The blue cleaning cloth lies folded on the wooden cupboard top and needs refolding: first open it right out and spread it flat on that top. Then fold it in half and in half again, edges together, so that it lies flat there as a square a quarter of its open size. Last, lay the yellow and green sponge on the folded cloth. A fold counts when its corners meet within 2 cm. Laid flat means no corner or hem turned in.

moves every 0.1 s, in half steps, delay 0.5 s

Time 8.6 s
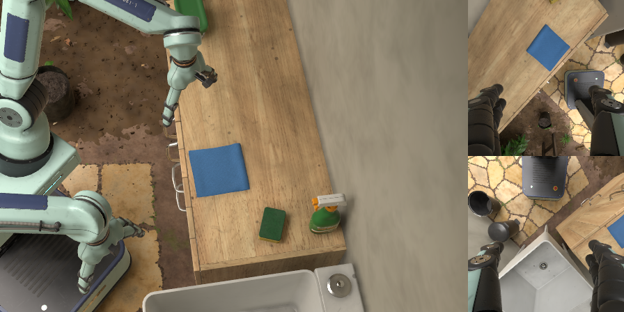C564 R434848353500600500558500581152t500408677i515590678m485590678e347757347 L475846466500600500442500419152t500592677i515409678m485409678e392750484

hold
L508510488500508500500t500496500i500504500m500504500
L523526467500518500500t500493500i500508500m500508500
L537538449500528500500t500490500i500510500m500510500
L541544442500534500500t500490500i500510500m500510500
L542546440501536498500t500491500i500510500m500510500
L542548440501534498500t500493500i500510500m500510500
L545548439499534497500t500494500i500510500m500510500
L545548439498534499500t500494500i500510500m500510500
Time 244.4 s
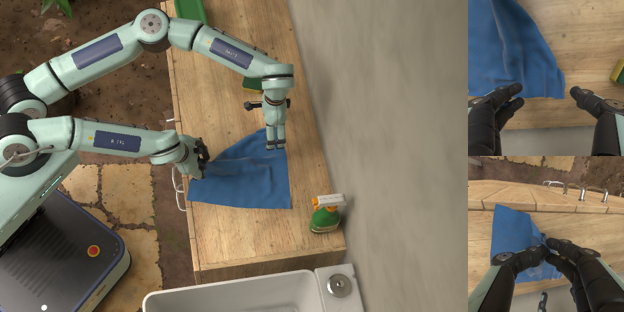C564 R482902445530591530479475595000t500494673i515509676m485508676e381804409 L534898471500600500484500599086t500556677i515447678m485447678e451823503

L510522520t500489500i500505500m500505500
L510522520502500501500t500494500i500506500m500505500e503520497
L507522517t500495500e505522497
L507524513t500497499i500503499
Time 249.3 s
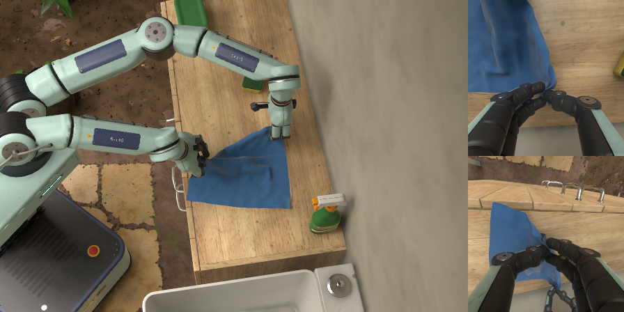C564 R482898447529590531479474594000t500494673i515509676m485508676e380803410 L539899474501600499484501599000t500506673i515490676m485490676e453825500

R489456541 L495406517488500498500e487466502
R489456547504500501500 L494408525486500498500
R488458557504498499500 L494414534484500497500t500481489
R487458567504498499500 L492418546485500495500
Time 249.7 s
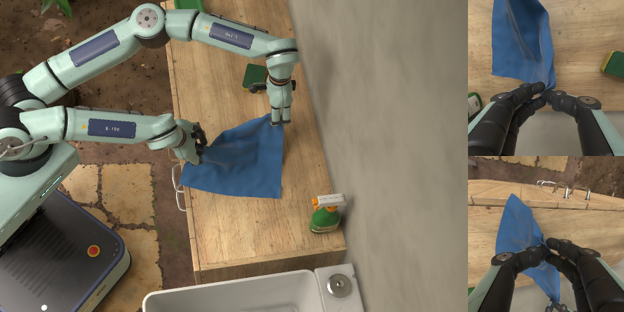C564 R480889454529590533479472594000t500494673i515509676m485508676e377800412 L538880475504600491484510598000t500506673i515490676m485490676e449816504

R487460575504498501500 L490424551483500495500
R487462575506500502500 L489432553483500495500
R490468566 L492442546487500496500
R491476549504498501500 L494456534490500497500
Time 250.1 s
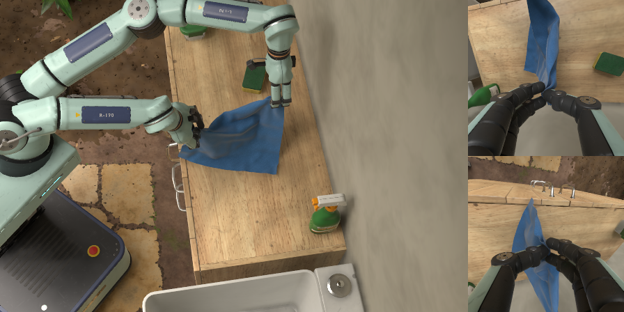C564 R478880464529589535479470593000t500494673i515509676m485508676e375799415 L537860480506598481484520597000t500506672i515490676m485490676e446808505

R495486528 L496476518494500498500
L500492506
hold
hold
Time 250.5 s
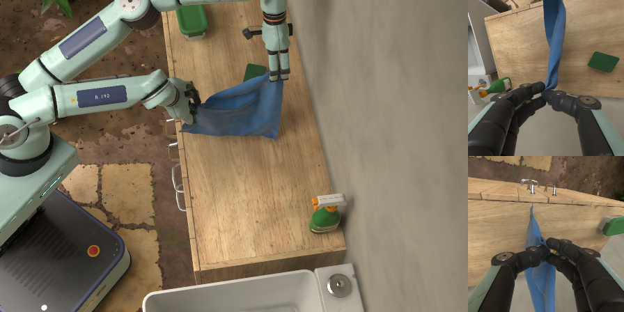C564 R475872479528588538479467592000t500494673i515509676m485508676e374802419 L535846491510595470485531594000t500506672i515490676m485490676e442803507

hold
hold
hold
hold
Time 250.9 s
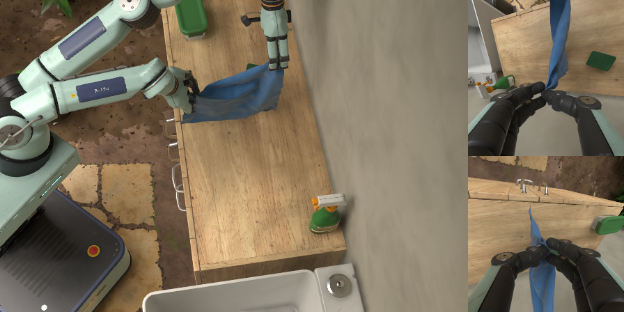C564 R475871483527588539478467592000t500494673i515509676m485508676e375805420 L535842493511594467486534593000t500506672i515490676m485490676e442803506

hold
hold
hold
hold
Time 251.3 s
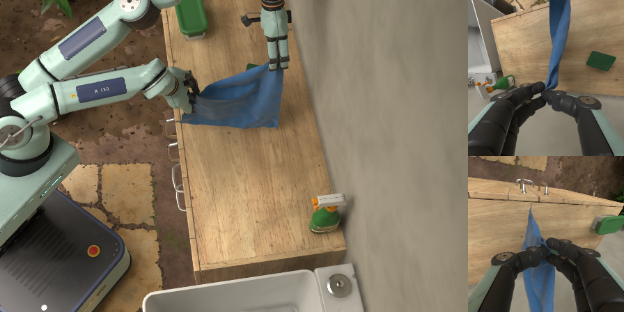C564 R475871483527588539478466592000t500494673i515509676m485508676e375805420 L535843493511594467486534593000t500506672i515490676m485490676e442803506

hold
hold
hold
hold
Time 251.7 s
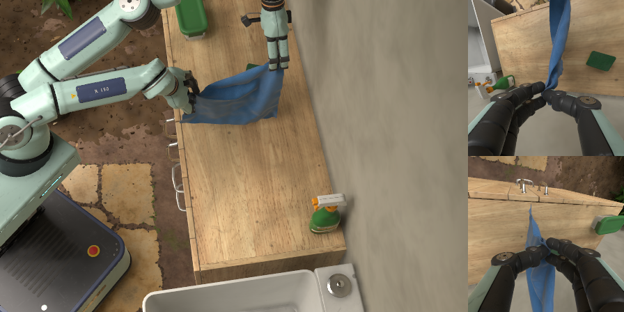C564 R475871483527588539478466592000t500494673i515509676m485508676e375805420 L535843493511594467486534593000t500506672i515490676m485490676e442803506

hold
hold
hold
hold
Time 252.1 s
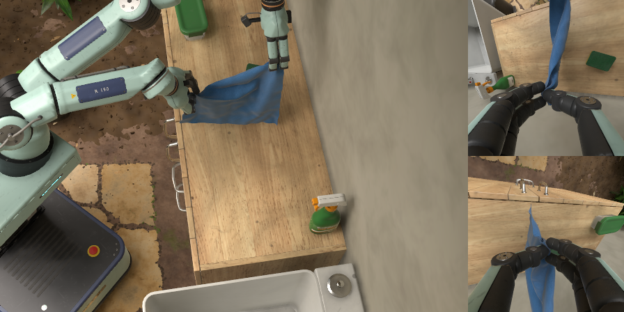C564 R475871483527588539478466592000t500494673i515509676m485508676e375805420 L535843493511594467486534593000t500506672i515490676m485490676e442803506

hold
hold
hold
hold
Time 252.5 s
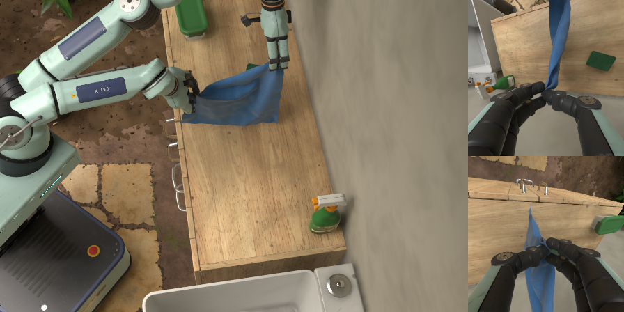C564 R475871483527588539478466592000t500494673i515509676m485508676e375805420 L535843493511594467486534593000t500506672i515490676m485490676e442803506

hold
hold
hold
R501520496501502498500 L501522496
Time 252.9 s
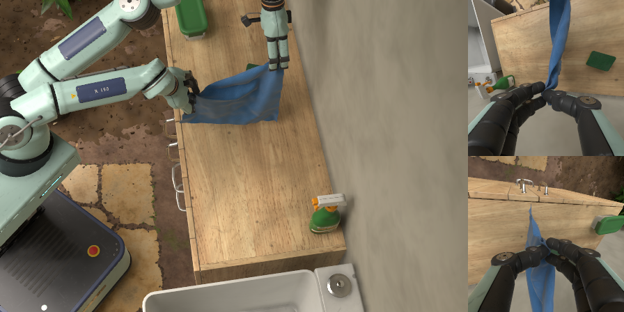C564 R475871483527588539478466592000t500494673i515509676m485508676e375805420 L535843493511594467486534593000t500506672i515490676m485490676e442803506

R506542489 L506544489497500501500e500528519
R510554469 L509554471
R512550447 L512550449
R511540432 L512540430
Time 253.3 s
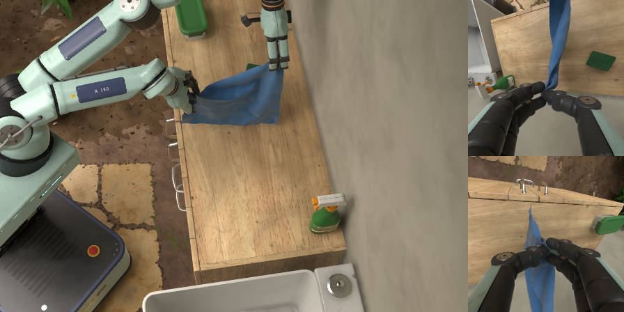C564 R475871483527588539478466592000t500494673i515509676m485508676e375805420 L535843493511594467486534593000t500506672i515490676m485490676e442803506

R510534428 L511534426503498499500
R512536428502500507500 L513536426506498500500
R511536432503498511500 L513540426513500500500
R511538432504496514500 L513542426515500500500e524516472
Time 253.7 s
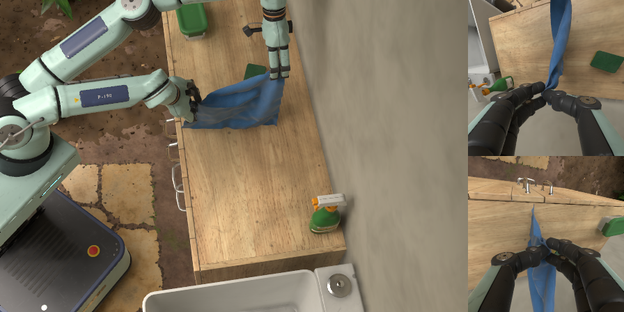C564 R477881477528588539479466592000t500494673i515509676m485508676e375804419 L536853487510594466485535593000t500506672i515490676m485490676e443808509

R509538438504496514500 L512544428515500500500
R509540444503498511500 L512548435513498500500
R507542450503498509500 L512552437511500499500
R507540452503498509500 L509552438509500499500
